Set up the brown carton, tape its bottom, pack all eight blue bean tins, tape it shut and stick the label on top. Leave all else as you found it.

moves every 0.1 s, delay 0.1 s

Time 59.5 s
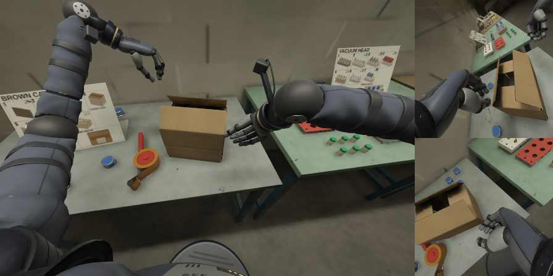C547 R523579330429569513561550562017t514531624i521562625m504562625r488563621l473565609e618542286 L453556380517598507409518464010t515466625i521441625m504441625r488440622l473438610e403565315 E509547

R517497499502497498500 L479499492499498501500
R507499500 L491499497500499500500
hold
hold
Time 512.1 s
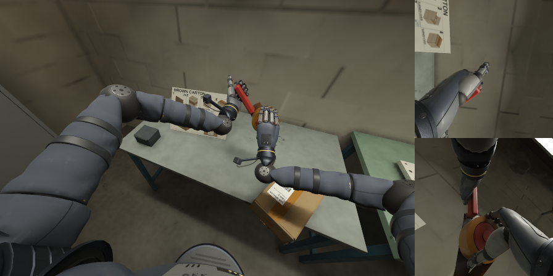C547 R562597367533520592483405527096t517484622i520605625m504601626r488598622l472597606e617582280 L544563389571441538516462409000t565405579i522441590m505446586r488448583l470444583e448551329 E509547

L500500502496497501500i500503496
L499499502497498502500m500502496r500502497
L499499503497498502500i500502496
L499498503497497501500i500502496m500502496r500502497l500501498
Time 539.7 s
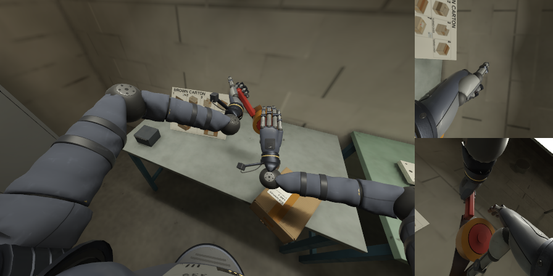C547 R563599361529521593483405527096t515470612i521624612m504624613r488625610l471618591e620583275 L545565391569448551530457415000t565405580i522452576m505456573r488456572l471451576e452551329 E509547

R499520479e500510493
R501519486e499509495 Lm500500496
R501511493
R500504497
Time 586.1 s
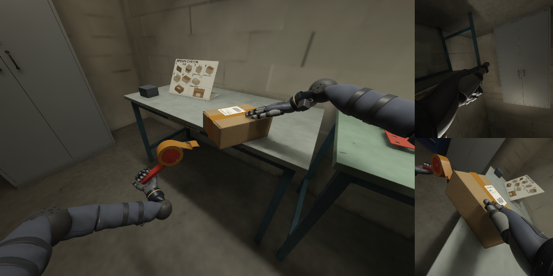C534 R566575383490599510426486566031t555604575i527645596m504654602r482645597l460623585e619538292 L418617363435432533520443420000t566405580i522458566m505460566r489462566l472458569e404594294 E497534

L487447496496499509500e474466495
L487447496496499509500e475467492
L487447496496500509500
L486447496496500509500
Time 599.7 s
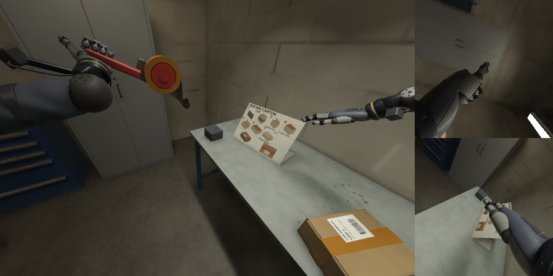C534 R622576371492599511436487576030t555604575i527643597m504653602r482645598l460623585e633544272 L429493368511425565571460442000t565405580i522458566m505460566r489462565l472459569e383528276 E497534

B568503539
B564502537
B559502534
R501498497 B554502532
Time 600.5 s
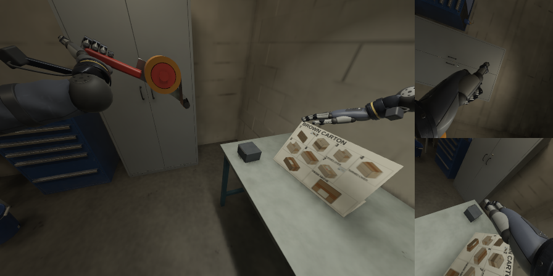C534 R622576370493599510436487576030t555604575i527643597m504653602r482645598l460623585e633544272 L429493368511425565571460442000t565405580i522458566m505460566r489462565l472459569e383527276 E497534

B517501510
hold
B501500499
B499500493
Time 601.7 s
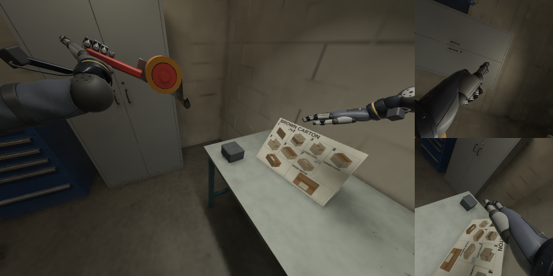C534 R623576370492599511436487576030t555604575i527643597m504653602r482645598l460623585e633544272 L430492368511425565571460442000t565405580i522458566m505460566r489462565l472459569e383527277 E497534

B492501430
B492501426
R501499498 L501498499 B491501422
B491501419
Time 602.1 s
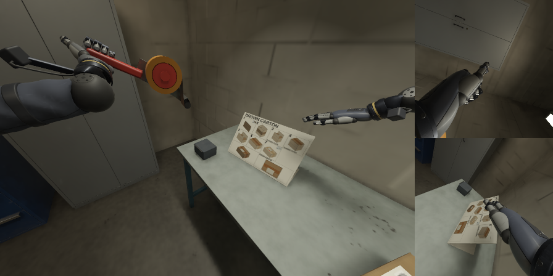C534 R623576370492599511436487576030t555604575i527643597m504653602r482645598l460623585e633544272 L430493368511425565571460442000t565405580i522458566m505460566r489462565l472459569e383527277 E497534

B491501418
B491501417
B491501417
B491501418
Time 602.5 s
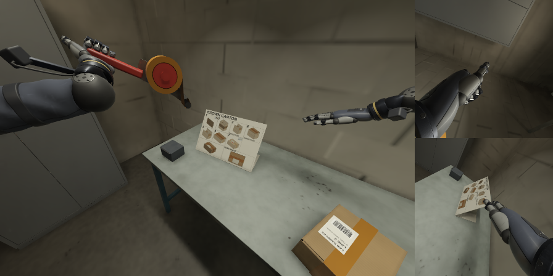C534 R623576370492599511436487576030t555604575i527643597m504653602r482645598l460623585e633544272 L430493368511425565571460442000t565405580i522458566m505460566r489462565l472459569e383527277 E497534

B491501419
B491501422
B492501426
B493501430
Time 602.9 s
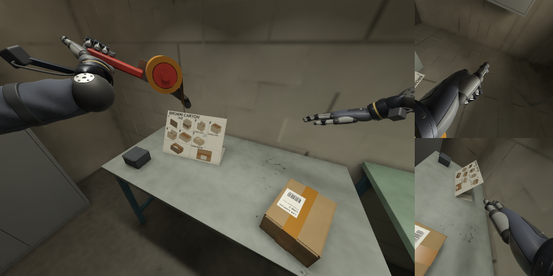C534 R623576370492599511436487576030t555604575i527643597m504653602r482645598l460623585e633544272 L430493368511425565571460442000t565405580i522458565m505460566r489462565l472459569e383527277 E497534

B493501435
B493501440
R499499500 B494501447
L498498498 B496501453
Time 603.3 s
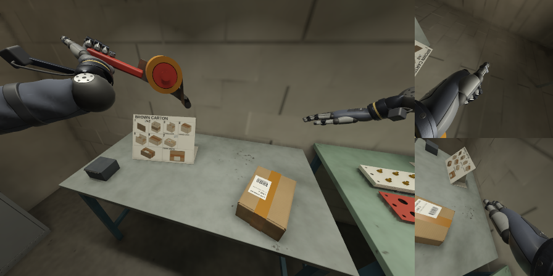C534 R623576370492599511436487576030t555604575i527643597m504653602r482645598l460623585e633545272 L430493368511425565571460442000t565405580i522458565m505460566r489462565l472459569e383527277 E497534

R498500500 B496501460
B497501468
B498501476
R499499500 B499501484
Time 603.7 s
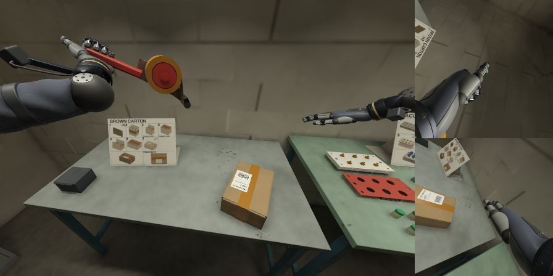C534 R623577370492599511436487576030t555604575i527643597m504653602r482645598l460623585e633545272 L430492368511425565571460442000t565405580i522458565m505460566r489462565l472459569e383527277 E497534

R498499501 L498499499
hold
hold
hold
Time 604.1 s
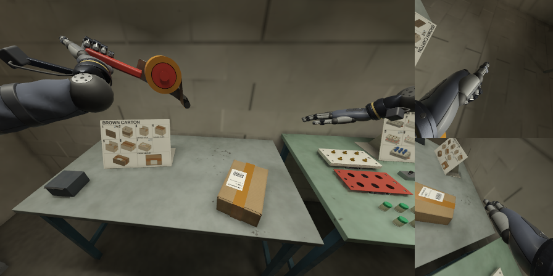C534 R622576371492599511436487576030t555604575i527643597m504653602r482645598l460623585e633544272 L429492368511425565571460442000t565405580i522458565m505460566r489462565l472459569e383528277 E497534

hold
hold
Rt502499500 B500500500
Rt520484506i499497503m500498502
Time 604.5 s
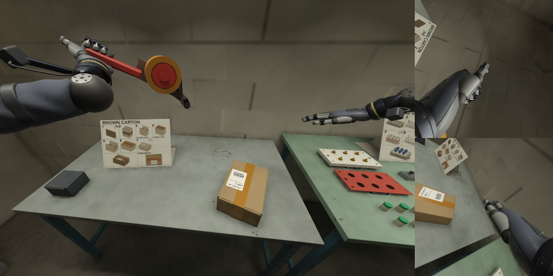C534 R622576370492599511436487576030t555604575i527643597m504653602r482645598l460623585e633544272 L429492368511425565571460442000t565405580i522458565m505460566r489462565l472459569e383528277 E497534

Rt530453522i497493507m500495503r501499500l501501500
Rt516420536i495489509m500484506r503493504l504501499
Rt475400535i496490507m500480504r505488506l507502499
Rt434403513r504491504l507502498
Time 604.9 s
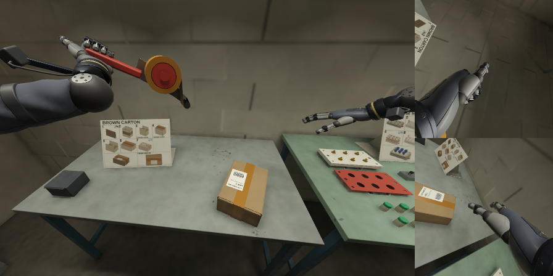C534 R622576370492599511436487576064t584562596i524636603m504646607r483642600l462623585e633544272 L429493368511425565571460442000t565405580i522458565m505460566r489462565l472459569e383527276 E497534

Rt442437496r502496501
Rt463468488r501497501
Rt489489492
Rt495497496l501500500
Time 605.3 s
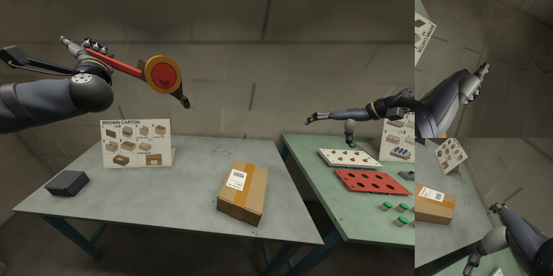C534 R622576370492599511436487576096t520467610i522630607m504631608r487633604l468625583e633544272 L429493368511425565571460442000t565405580i522458565m505460566r489462565l472459569e383527276 E497534

R494500499501501501500t498504503i499494505m500494505r500493505l502496505 L502501500
R484500497504501501500l502496505 L505506502499501499500
R472501495507502502500 L507510504498502501500
R460502493510504504500i500498502 L509512505498502501500
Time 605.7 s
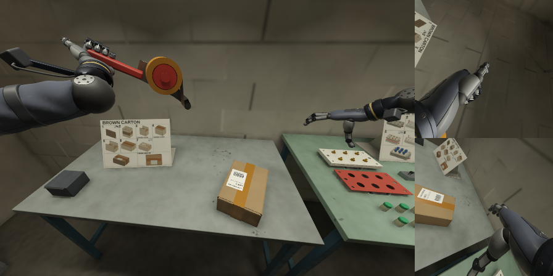C534 R619577370492599513437485576096t515467610i521626610m504626612r488626608l470622587e634545270 L430494368512425565571460442000t565405580i522458565m505460566r489462565l472459569e383528277 E497534

R452502492512505505500l500499501 L511515506497503501500
R450502492513505505500t500501500 L513519508497504502500
R450502493513504505500 L514521509497504503500
R449502493512504506500 L514521509496504503500
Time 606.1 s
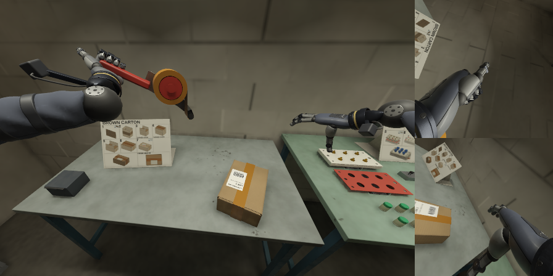C534 R597577368487594532445466576096t515469611i521624612m504625613r488625609l471620589e638551259 L436502372519430568570462440000t565405580i522458565m505460566r489462565l472459569e384530280 E497534

R452503493511504505500 L514520508496503503500
R458502493510504505500 L513518507497503502500
R462502494510503504500e499499502 L512515506497503502500
R464503494509503504500e498497506 L510514506497503502500
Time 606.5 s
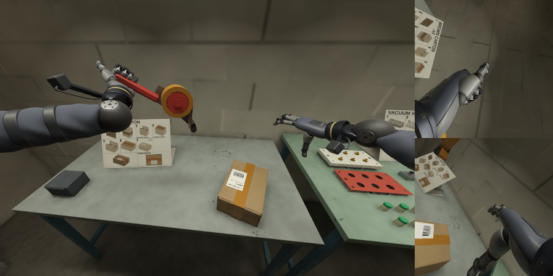C534 R580578366484587546451452573096t515469611i521624612m504625613r488625609l471620589e639553257 L442511375526434570570463439000t565405580i522458565m505460566r489462565l472459569e386531282 E497534

R464502495509503504500e498501510 L510514506497503501500
R465502495508503503500e497507514 L509514506497502501500
R463502495509503503500e496511518 L511515507497502502500
R460502495510504504500e493515523 L512517508496503502500e503502505
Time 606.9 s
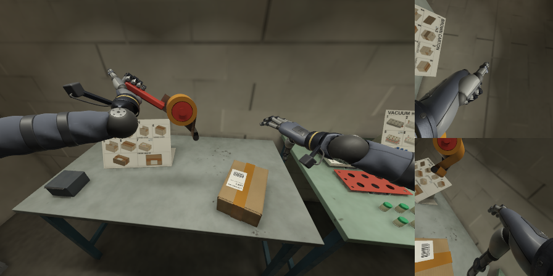C534 R564579365482580558457441568096t515469611i521624612m504625613r488625609l471620589e638553261 L446517378532439572569463438000t565405580i522458565m505460566r489462565l472459569e387533285 E497534

R455502495511504505500 L514518508496504502500e506500507
R452502494513504505500 L514519508496504503500
R450502494514504505500 L515521509496504503500
R449502494513505505500 L514522509496503503500
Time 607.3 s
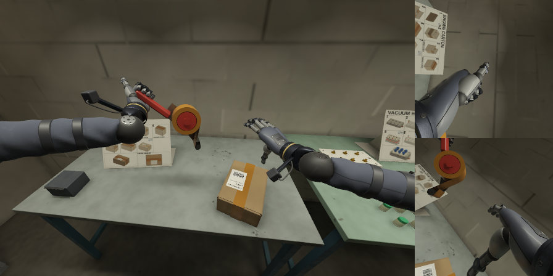C534 R545580363481568571464428560096t515469611i521624612m504625613r488625609l471620589e633560274 L452526382539445573568464436000t565405580i522458565m505460566r489462565l472459569e389534288 E497534

R449502494513505505500 L515521509495503503500
R449503493513504505500e457528546 L515521509495504503500
R449503493512505505500e452527544 L515521509496504503500
R449503493512505505500e446529539 L515521509496504503500
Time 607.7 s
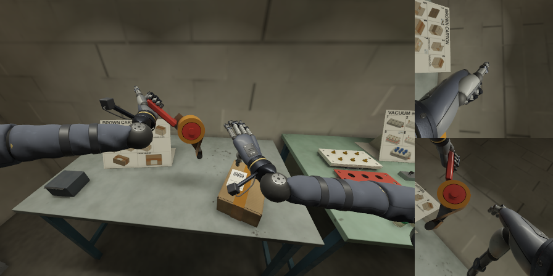C534 R523580361481552583474415547096t515469611i521624612m504625613r488625609l471620589e618572293 L459536386547452574567465435000t565405580i522458565m505460566r489462565l472459569e393536291 E497534

R449504494513505504500e443531532 L514519508496504503500
R449504494513504504500e441530525 L512516507496503503500
R454503494511504504500e446525518 L510513505496502502500
R465502495508503503500e457517511 L508511504497502501500
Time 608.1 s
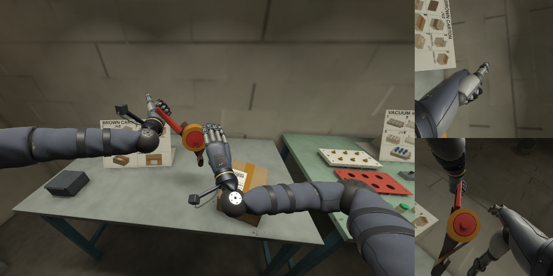C534 R501581359484534593483407532096t515469611i521624612m504625613r488625609l471620589e594585308 L465545390553459574566466433000t565405580i522458565m505461566r489462565l472459569e396538295 E497534

R478501496505502502500e473509506 L506507503497502501500
L504502501
R499500499
hold
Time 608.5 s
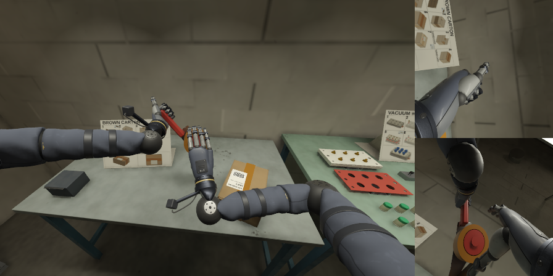C534 R491582357486526596488404525096t515469611i521624612m504625613r488625609l471620589e582590311 L468549391556463574565465433000t565405580i522458565m505461566r489462565l472459569e398538296 E497534

hold
hold
hold
L500498498
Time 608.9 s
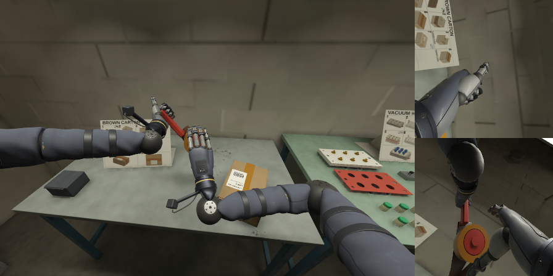C534 R491582357486526596487404525096t515469611i521624612m504625613r488625609l471620589e582590311 L468549391556463574565465433000t565405580i522458565m505461566r489462565l472459569e398538297 E497534

L499497496
R500499499501500500500
hold
hold
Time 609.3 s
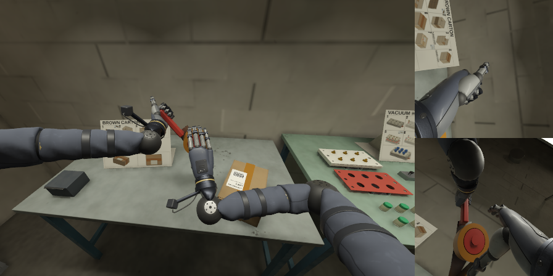C534 R491582357486526596487404524096t515469611i521624612m504625613r488625609l471620589e582590311 L467548391556463574565465433000t565405580i522458565m505461566r489462565l472459569e397538296 E497534

L501499500
R501501501
R501505509501499500500
R501508518501498501500
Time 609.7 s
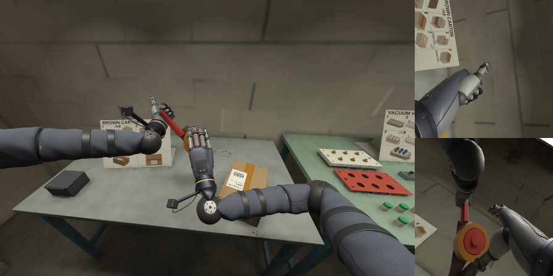C534 R491582358486525596487404524096t515469611i521624612m504625613r488625609l471620589e582590311 L468548391556463574565465433000t565405580i522458565m505461566r489462565l472459569e397538296 E497534

R499509524501498501500
R497508526e497498502
R496507526e494496504
R496506523e494496504
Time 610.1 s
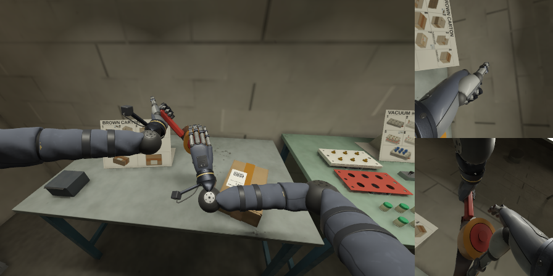C534 R490586369484524596488403522096t515469611i521624612m504625613r488625609l471620589e582590311 L468548391556463574565465433000t565405580i522458565m505461566r489462565l472459569e397538296 E497534

R497503513e496498502
hold
hold
R501500499t500503502i500495503m500496503r500497503l501498502
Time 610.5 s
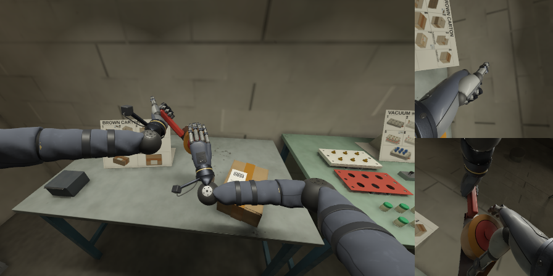C534 R489587374484524596488403522096t515469611i521624612m504625613r488625609l471620589e580589312 L468548391556463574565465433000t565405580i522458565m505461566r489462565l472459569e397538296 E497534

Rt500509506i500487509m500488509r500489508l501491508
R500500500t500511507m500488508r500489508l501491508
Ri500488508m500488508r500488508l501491508
Rt500500501i500487506m500488505r500488505l501490508 Li500499496
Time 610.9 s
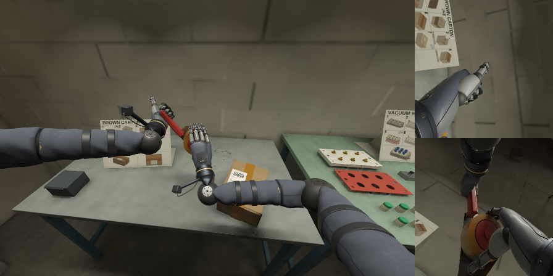C534 R489587374484524596488403522096t515477617i521612621m504614621r488615617l472612596e580589312 L468548391556463574565465433000t565405580i522458565m505461566r489462565l472459569e397538296 E497534

Rt500491494i500493502m499488503r500488503l500490507
Ri500499500m499488501r500489501l500490506 Lm500499496
Rm500487501r500487501l500492504 L500497499499500499500
Rt500506503i500499501m500498501r500499501l500498501
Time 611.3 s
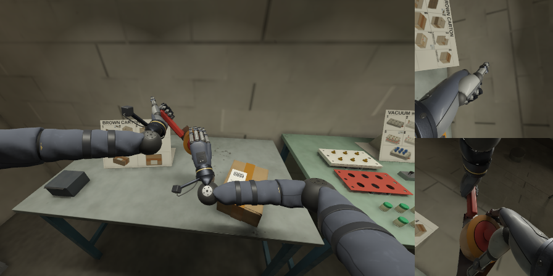C534 R489587374484524596488403522096t515470613i521607623m504602625r488600621l472600605e580589312 L468549391556463574566466433000t565405580i522459565m505461566r489462565l472459569e397538296 E497534

Rt500521510i500489503m500495501
Rt501534512i499480504m500491500 Lr500499496
Rt502535509i499479503m500487500r500495501
Rt502533507i499479504m500483500r500495501l500499500
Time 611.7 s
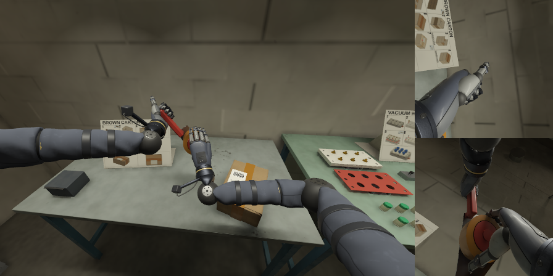C534 R489587374484524596488403522096t515481619i521602624m504602625r488600622l472599605e580589312 L468548391556462574566466433000t565405580i522459565m505461566r489462565l472458569e397538296 E497534

Rt501532506i499479505m500481500r500495501
Ri499477505m500480500l500499501
Ri499473505
Rt499529504i498470506r500495501
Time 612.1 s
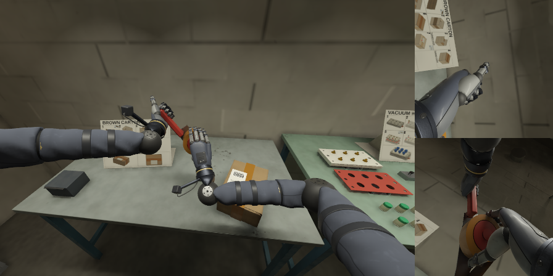C534 R489587374484524596487403522096t516485622i522608624m504603625r488600622l472599605e580589312 L468548391556462573566467432000t565405580i522459565m505461566r489463565l472458569e397538296 E497534

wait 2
Rt499528503i498469505m501480499
L500500499499500499500
Li500498506m500498508r500498506l500497504
Rt498527504i498472505m501479500 Li500485528m500484531r499483529l498487515
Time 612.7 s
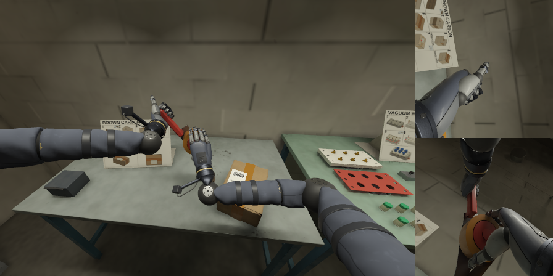C534 R489587374484524596487403522096t516485622i522605624m504603625r488600622l472598606e580588312 L468548391557462573566468432000t565405580i522459565m505461566r489463565l472458569e397538296 E497534

Li501469536m500464542r498466537l496476520
Rt496526504 Li501465530m500463533r498463530l496477516
Lm500474515r499475513l498485507
Rt495526504i498471505r501496500 Li501487504m500487504r500488504l500494502
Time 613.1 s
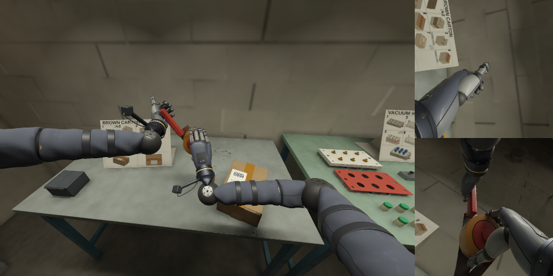C534 R489588374484524596487403522096t517483621i522605624m504602626r487599623l472598606e580589312 L468548391556462574566466432000t564404580i522433601m505431607r487434602l469438589e397538296 E497534

Lm500492502
Rt494525503r501496500 L500500499
L493504497i500499500m500497500
L485509494
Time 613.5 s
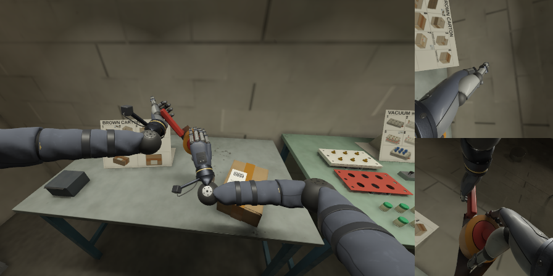C534 R489587374484524596488403522096t517483621i522605624m504601626r488599622l472598606e580589312 L467548391556463574566466433000t564404580i523420605m505417611r487422606l469432591e397538296 E497534

Rr501494501 L479511492
L475509491
L470507489
L465505486
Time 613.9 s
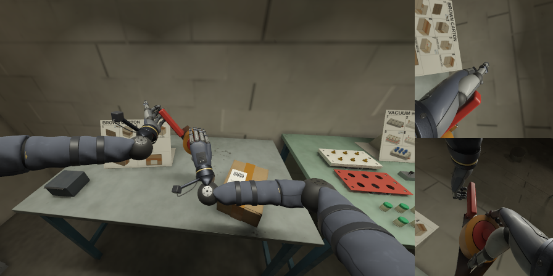C534 R489587374484524596488403522096t516483621i522605624m504601626r488599622l472598606e580589312 L459552388556463574566466433000t564404580i523420605m505416611r487422606l469432591e391541291 E497534

Ri497470504 L460502483e473502469
L457500482e473502465
L463500484e476505467
L472500488e483507475
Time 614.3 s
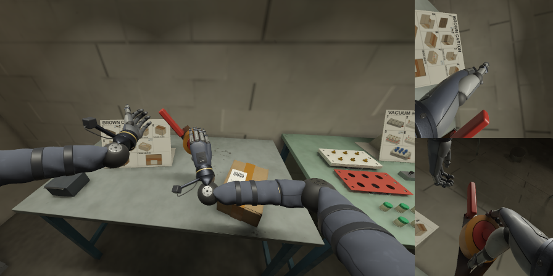C534 R489587374484524596488403522096t516483621i522603625m504601626r488599622l472598606e580589312 L443554381556463574566466433000t564404580i523420605m505416611r487422606l469432591e379542278 E497534

L486500494
L496500498
hold
hold
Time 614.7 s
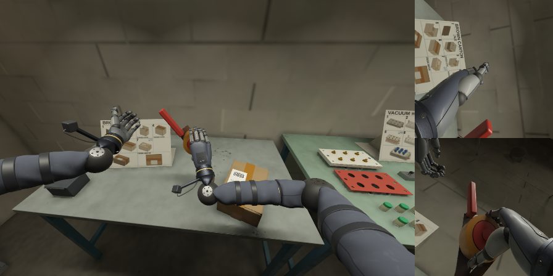C534 R489587374484524596488403522096t516483621i522603625m504601626r488599622l472598606e580589312 L435554378556463574565466433000t564404580i523420605m505416611r487422606l469432591e375544272 E497534

R497507498494502501500t495526504i498473504m502480500
R495515497487505502500
R494519497484507503500
R494518498484507503500
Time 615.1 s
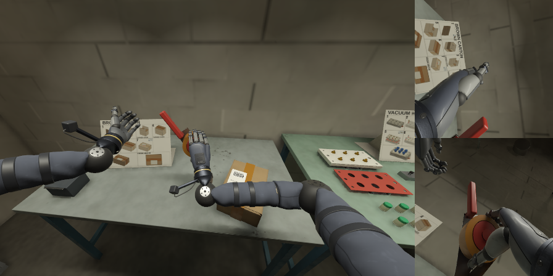C534 R488591373487533593490406532096t516483621i522603625m504601626r488599622l472598606e577591312 L435554378556463574566466433000t564404580i523420605m505416611r487422606l469432591e375544272 E497534

R494518498484507503500e483507500
R495518497484507503500e483506500
R494519497484507503500e483507499
R494519498484507503500
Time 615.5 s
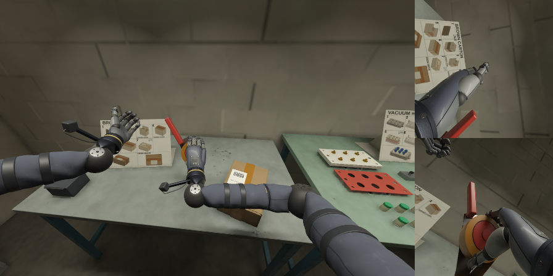C534 R486601372494554584499416554096t516483621i522603625m504601626r488599622l472598606e570595311 L435554378556463574566466433000t564404580i523420605m505416611r487422606l469432591e375544272 E497534

R494518498484507503500
R495518498484506503500
R495518499484506503500
R495519499484507503500
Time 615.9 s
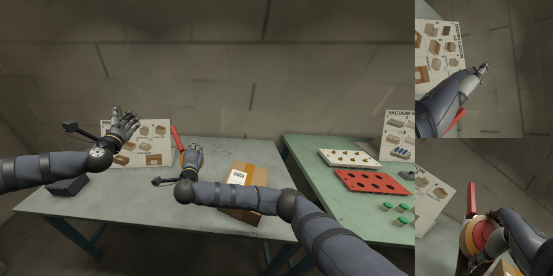C534 R484610371499573568508432573096t516483621i522603625m504601626r488599622l472598606e563598310 L435554378556463574566466433000t564404580i523420605m505416611r487422606l469432591e375544272 E497534

R495519498484507502500e482503499
R495518498484506502500t497526504i497474504r501495501e483501499
R495518499485507503500e483502498
R495519499485507503500
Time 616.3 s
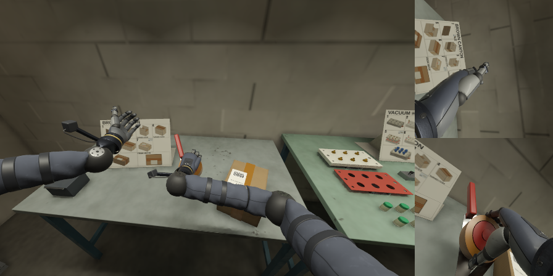C534 R482620370502588548519452586096t515483621i522603625m504601626r488599622l472598606e555600309 L435554378556463574566466433000t564404580i523420605m505416611r487422606l469432591e375544272 E497534

R495520499484507503500
R495519499484506503500e484496500
R495519499484506503500e486490504
R496519500485507503500e487487505
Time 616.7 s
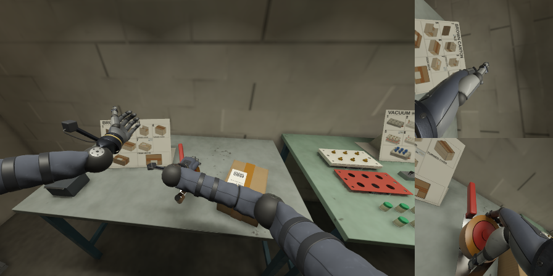C534 R479630369502597525529475592096t516483621i522604625m504601626r488599623l472598606e548601308 L435554378556463574566466433000t564404580i523420605m505416611r487422606l469432591e375544272 E497534

R495520499484507503500e486488504
R496517499485506503500e486489503
R498510499491504502500e492493502
hold
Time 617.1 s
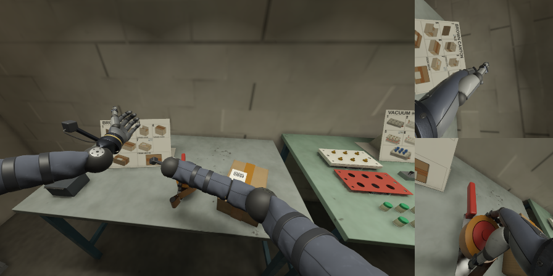C534 R477639368499600502539499592096t516483621i522604625m504601626r488599623l472598606e541596309 L435554378556463574566466433000t564404580i523420605m505416611r487422606l469432591e375544271 E497534

hold
hold
hold
R500499500
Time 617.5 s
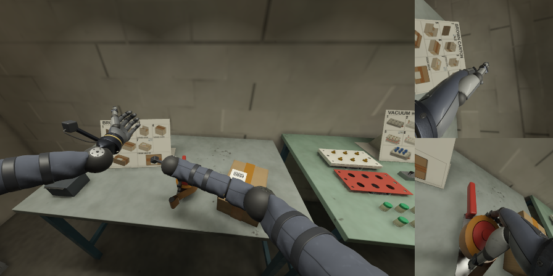C534 R477640368498600499541501591096t516483621i522604625m504601626r488599623l472598606e541595310 L435554378556463574566466433000t564404580i523420605m505416611r487422606l469432591e375544272 E497534

R500502500
R500506500e500500500
R500512500e501498501
R500518500e501498501
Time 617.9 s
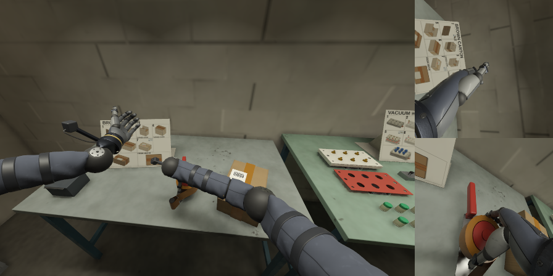C534 R477642368498600499540501591096t516483621i522604625m504601626r488599623l472598606e541595310 L435554378556463574566466433000t564404580i523420605m505416611r487422606l469432591e375544272 E497534

R501520500500500501500e501498502
R501518501e501497502
R501514501e500496502
R500512499e499497501
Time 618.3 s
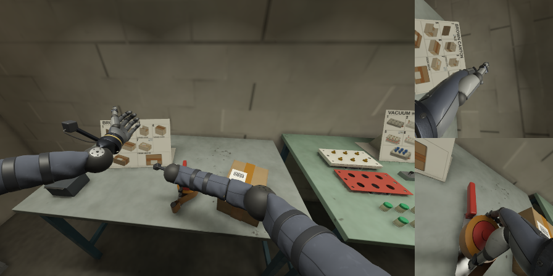C534 R477651369498600499541502591096t516483621i522604625m504601626r488599623l472598606e541594310 L435554378556463574566466433000t564404580i523420605m505416611r487422606l469432591e375544271 E497534

R500507499e499498501
R500503499
Rt498526504i497472504m502481500r501495501
R500503499500501500500
